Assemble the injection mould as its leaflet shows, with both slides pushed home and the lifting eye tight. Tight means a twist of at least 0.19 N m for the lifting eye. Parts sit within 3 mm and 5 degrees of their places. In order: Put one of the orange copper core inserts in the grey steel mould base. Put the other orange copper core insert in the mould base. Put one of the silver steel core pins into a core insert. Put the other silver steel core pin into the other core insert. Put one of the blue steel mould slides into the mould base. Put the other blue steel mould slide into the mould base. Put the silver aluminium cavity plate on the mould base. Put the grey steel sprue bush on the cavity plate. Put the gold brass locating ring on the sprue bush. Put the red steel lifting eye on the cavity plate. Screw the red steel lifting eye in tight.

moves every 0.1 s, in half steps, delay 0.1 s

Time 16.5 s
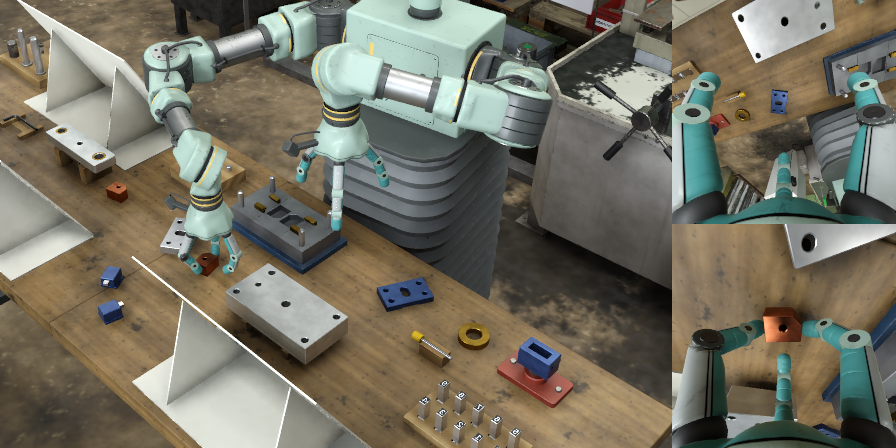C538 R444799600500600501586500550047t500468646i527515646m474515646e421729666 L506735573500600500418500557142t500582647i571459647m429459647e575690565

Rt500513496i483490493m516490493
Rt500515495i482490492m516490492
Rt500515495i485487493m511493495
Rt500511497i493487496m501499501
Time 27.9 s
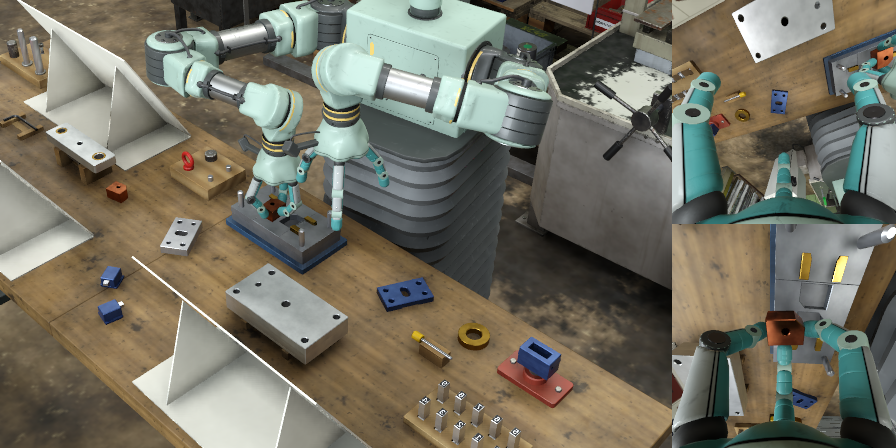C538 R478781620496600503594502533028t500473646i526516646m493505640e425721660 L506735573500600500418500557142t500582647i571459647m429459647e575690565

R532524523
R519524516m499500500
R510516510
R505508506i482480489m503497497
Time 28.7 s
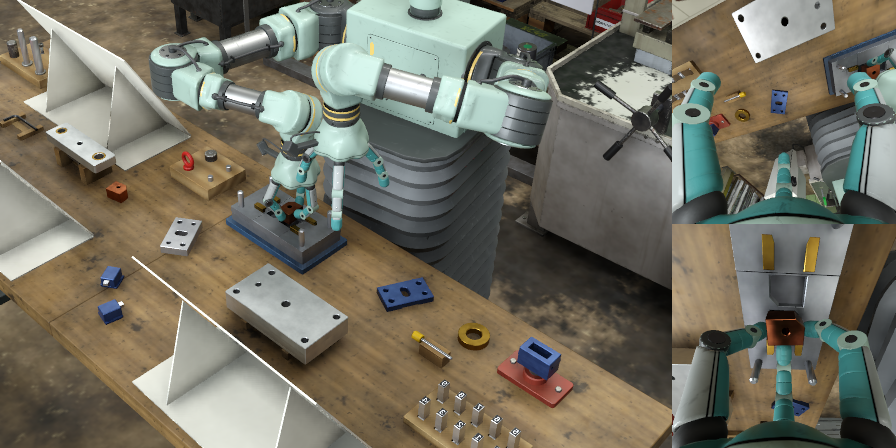C538 R484786624496600504595502532028t500473646i526516646m493504640e426725658 L506735573500600500418500557142t500582647i571459647m429459647e575690565

hold
R501498502500504500500i482480490m503498498
R501498502499508498500
R503500500497510500500i483478489m501500500
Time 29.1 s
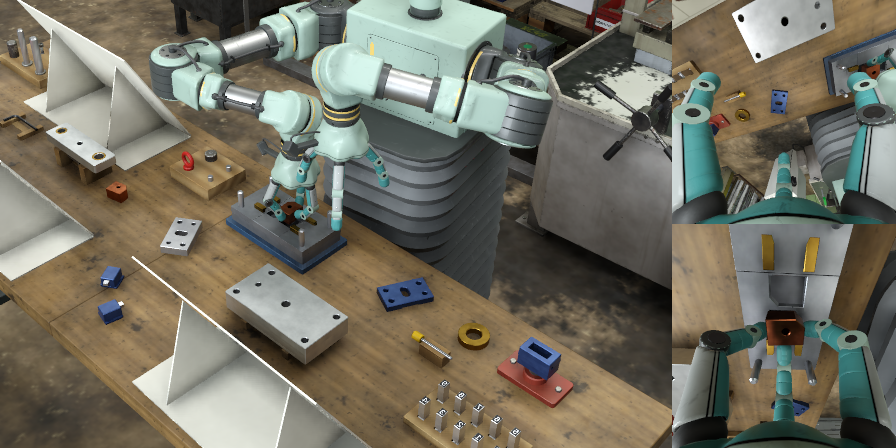C538 R484786624496600504595502531028t500473646i526516647m493504640e426725658 L506735573500600500418500557142t500582647i571459647m429459647e575690565

R503500500497510500500
R503500500
R503500500
R501500502
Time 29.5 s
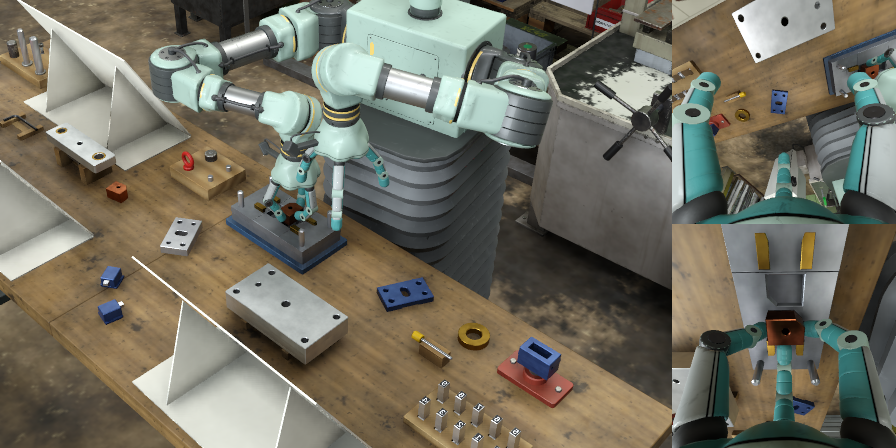C538 R484787624497600503596502526028t500473646i526516647m493505640e426726658 L506735573500600500418500557142t500582647i571459647m429459647e575690565

R501500502
R501500502
R501500502
R502502503
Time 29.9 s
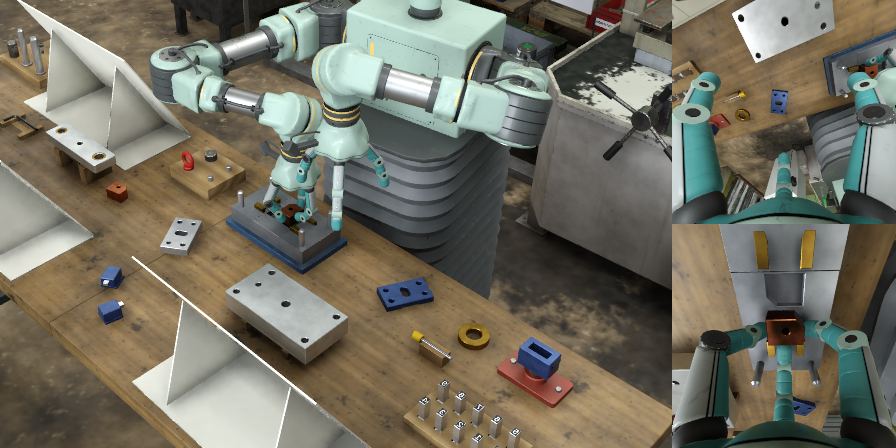C538 R484788624497600503596502526028t500473646i526516647m493505640e426727658 L506735573500600500418500557142t500582647i571459647m429459647e575690565

hold
R502500503
hold
hold
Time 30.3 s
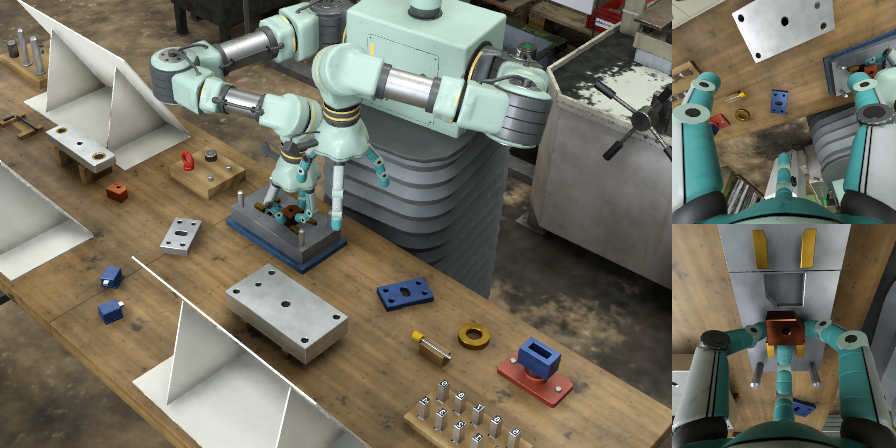C538 R484788624497600503596502526028t500473646i526516647m493505640e426727658 L506735573500600500418500557142t500582647i571459647m429459647e575690565

hold
R500500503
R500502503
hold
R501504502
R501506502
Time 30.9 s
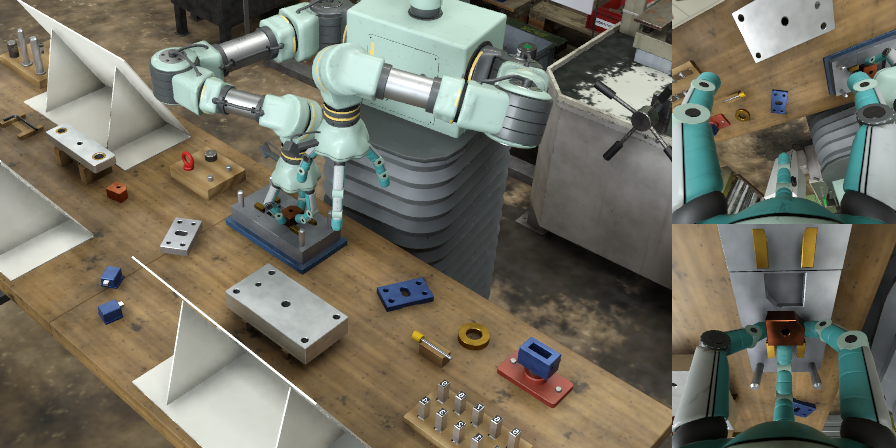C538 R484789623497600503596502526028t500473646i526516646m493505640e426727658 L506735573500600500418500557142t500582647i571459647m429459647e575690565

hold
R501506504
hold
hold
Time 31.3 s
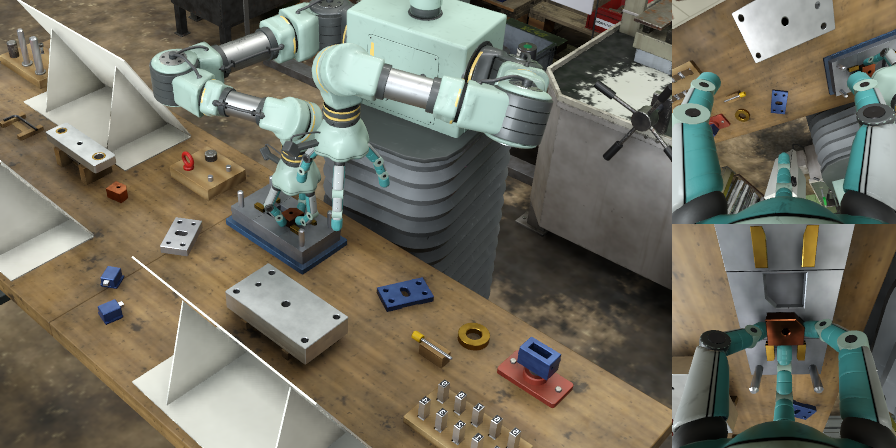C538 R484790624497600503596502526028t500473646i526516646m493505640e426728658 L506735573500600500418500557142t500582647i571459647m429459647e575690565

hold
R500500503t500509497i490491496
Rt500501500i499500500m500500501
Rt500499500i501501500m499501500
Rt500497500i503501500m497502500
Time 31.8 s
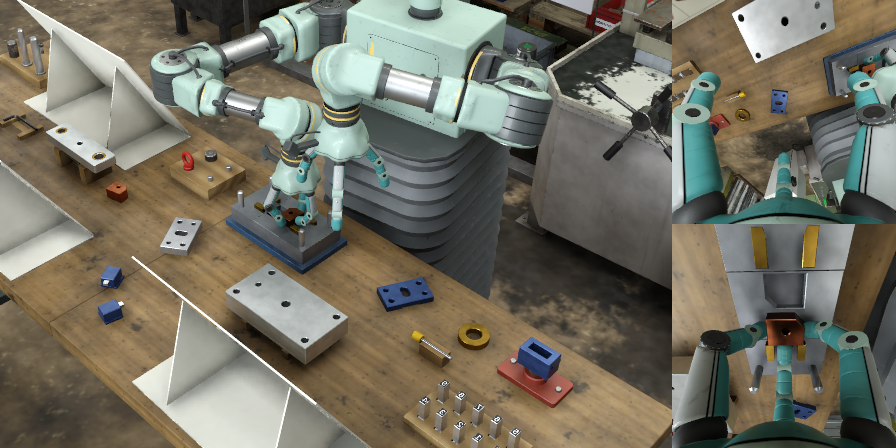C538 R484790624497600503596502527030t500472647i526517646m492505641e426728658 L506735573500600500418500557142t500582647i571459647m429459647e575690565

Rt500496499i504501500m496502500
Rt500492500i508503500m487507503
Rt500490500i511504501m481510505
Rt500494500i512504500m482510504
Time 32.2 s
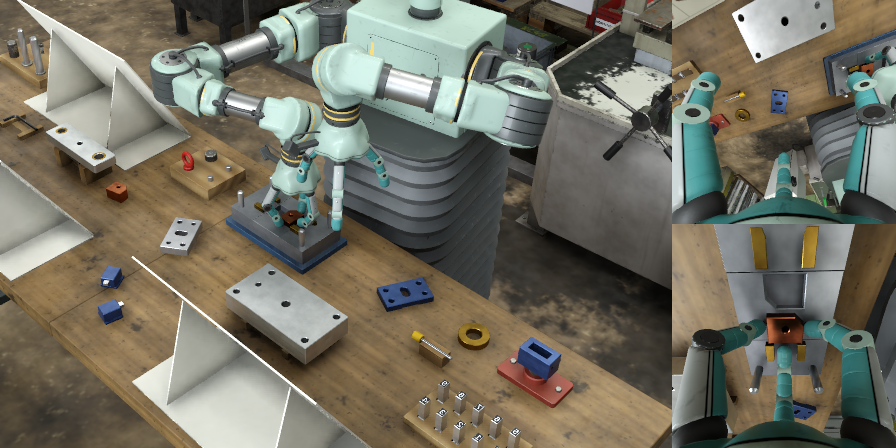C538 R484790624497600503596502526047t500464646i531519646m481511643e426728658 L506735573500600500418500557142t500582647i571459647m429459647e575690565

Rt500498500i510503500m487507503
Ri508503500m492505502
Ri500500501m492504502
Ri494497500m492505502
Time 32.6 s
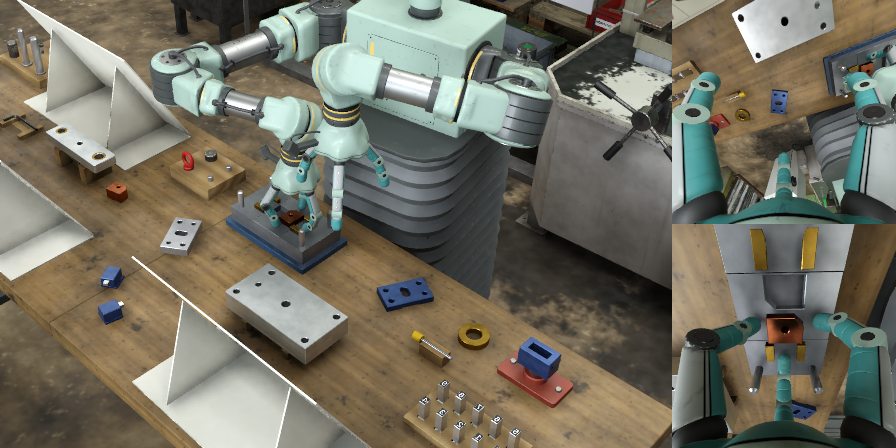C538 R484790624497600503596502526062t500462646i541522646m472516645e426728658 L506735574500600500418500557142t500582647i571459647m429459647e575690565

R503498500i493497500m491505502
R503494500i494497500m491505503
R501490502499500498500i497499500m491505503
R501484502498500497500
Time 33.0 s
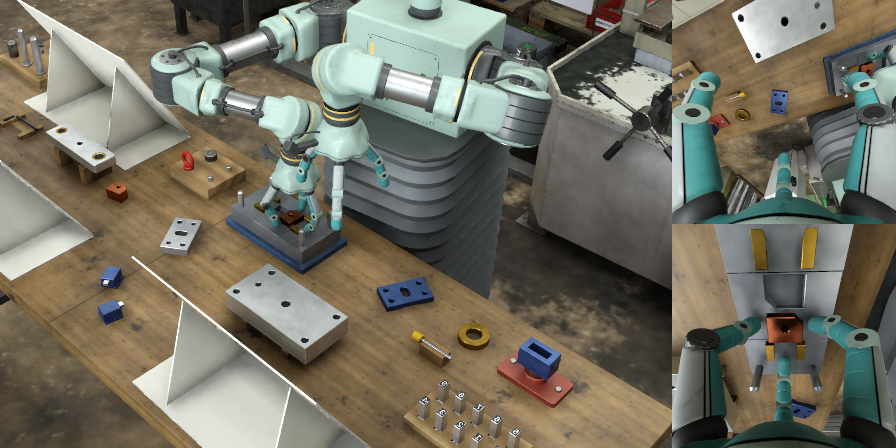C538 R484789624497600502596502526062t500462646i533519646m465520647e426728658 L506735573500600500418500557142t500582647i571459647m429459647e575690565

R501478502
R501474502498500497500m502498499
R500476503498500497500m505497499
R500480503
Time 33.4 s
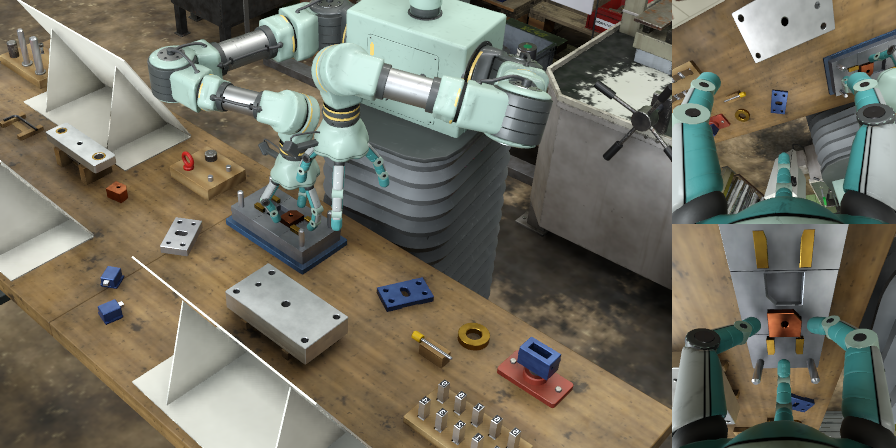C538 R484786624499600501596500526063t500462646i533519646m464521647e425726659 L506735573500600500418500557142t500582647i571459647m429459647e575690565

R500486503
R501490502
hold
hold
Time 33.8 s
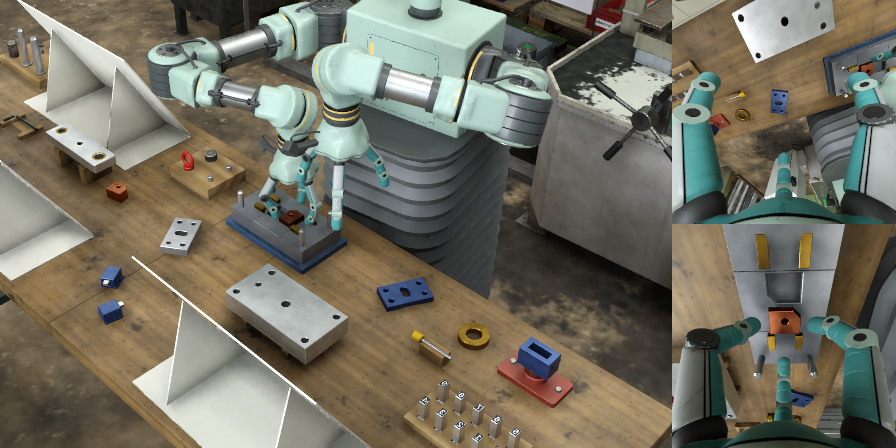C538 R484784624500600501596500526061t500462646i533519646m466519647e425726660 L506735573500600500418500557142t500582647i571459647m429459647e575690565

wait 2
R501492502e498500501 L501490502e496494501
R501480502e498488501 L501478502e496482501
R501462502e498472501 L501462502e496466501
R502446503e498454501 L501448504e496454501
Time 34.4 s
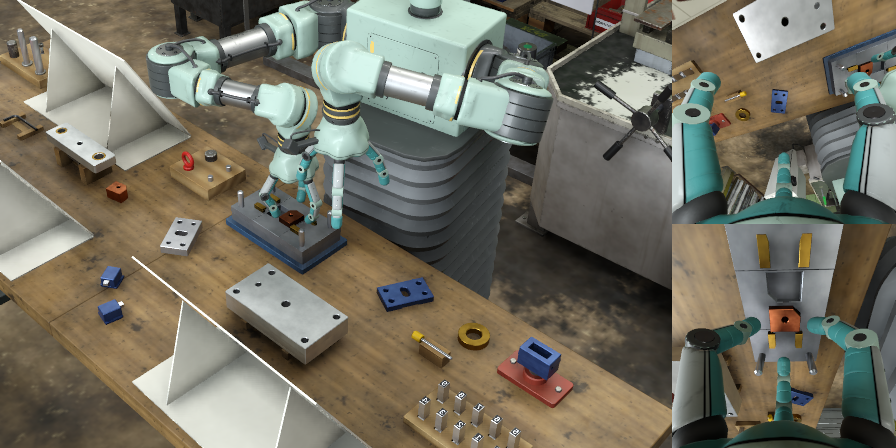C538 R484782624500600501596500526061t500462646i533519646m466519647e425724660 L506733573500600500418500557142t500582647i571459647m429459647e575687565

R502434503e498442501 L501434504e495444504
R502438503e498444501 L501438504e496446501
R501440502e498444501 L501438502e496446501
R501444502e498448501 L501444502e496448498
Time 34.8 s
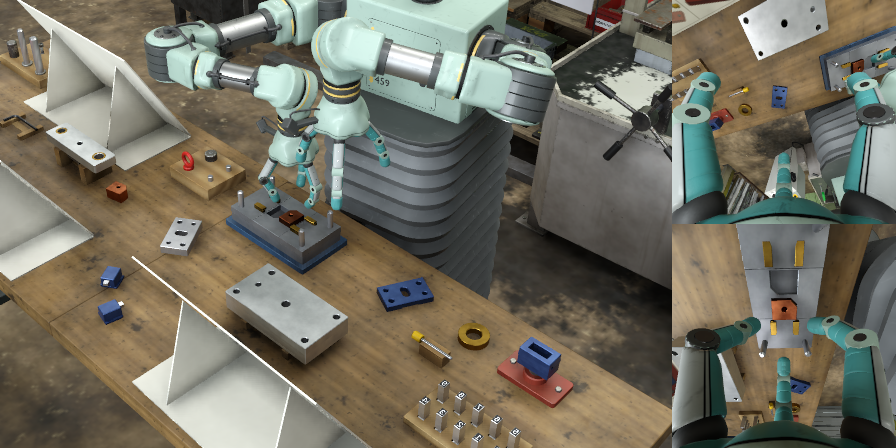C538 R484771624500600501596500526061t500462646i533519646m466519647e425714660 L506723574500600500418500557142t500582647i571459647m429459647e575677566

R501444502e498446501 L501444502e497446500
R501444502e498448501 L501444502e497448500
R501444502e498448501 L502444503e497448500
R501446502e498448501 L501444502e497450500
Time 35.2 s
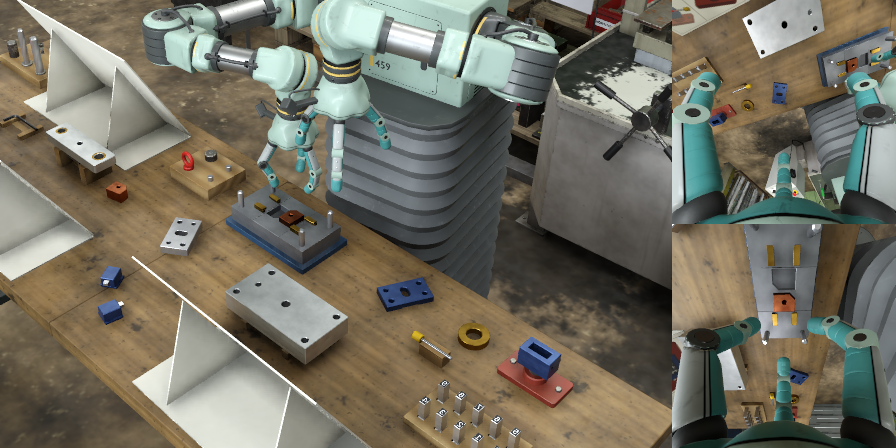C538 R484762624500600501596500526061t500462646i533519646m466519647e425705660 L506713573500600500418500557142t500582647i571459647m429459647e575668566

R501446502e498450501 L502446503e496450498
R501446502e498448501 L501446502e496448498
R501442502e498446501 L502444503e496446498
R501444502e498444501 L501444502e496446498
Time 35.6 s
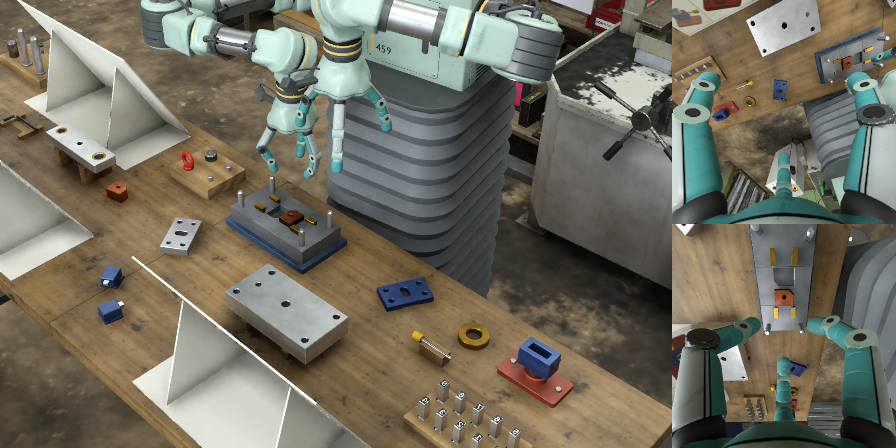C538 R484753624500600501596500526061t500462646i533519646m466519647e425696660 L506704573500600500418500557142t500582647i571459647m429459647e575659566

R502452503e498450501 L502452503e496452495
R502466503 L501464502
R502480503e498482501 Le496482498
hold
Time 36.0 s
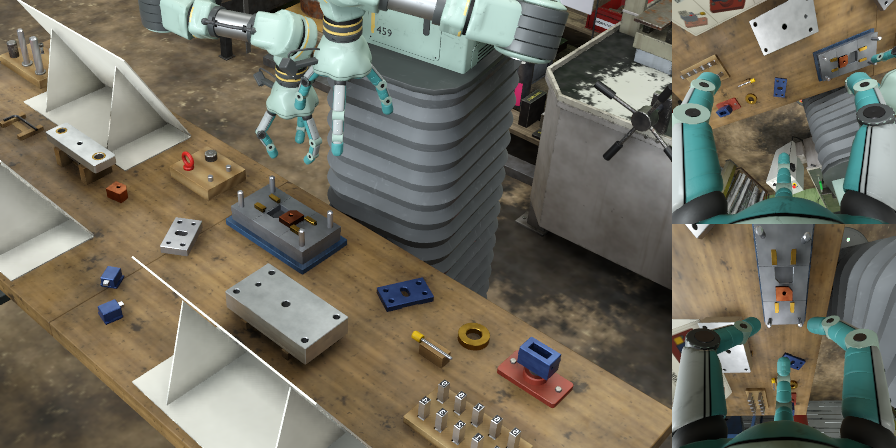C538 R484747624500600501596500526061t500462646i533519646m466519647e425689660 L506698573500600500418500557142t500582647i571459647m429459647e575652565

hold
hold
hold
hold
R494498505499496498500
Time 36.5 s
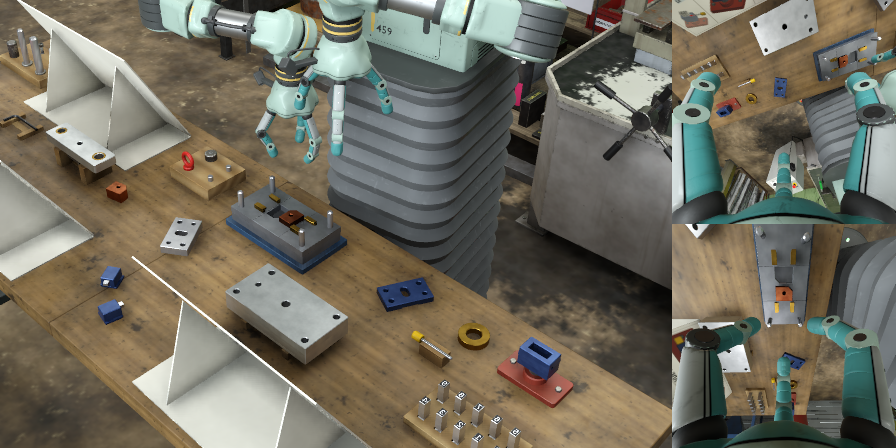C538 R484747624500600501596500526061t500462646i533519646m466519647e425689660 L506698573500600500418500557142t500582647i571459647m429459647e575652565

R484498505499490498500
R472502509500480500500
R460502513498472501500
R446504515498464501500
